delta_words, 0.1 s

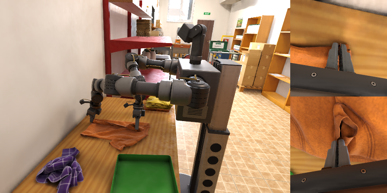R -27 581 960, -2 97 -23, 12 23 96, 3. L -338 589 1048, -27 94 21, 22 -15 96, 5. Base. Camera 1414, 2 36 93, 100 -4 0

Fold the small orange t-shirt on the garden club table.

R down 5 near 1 tipleft 1 close 3 L right 1 down 1 tipaway 0 open 2
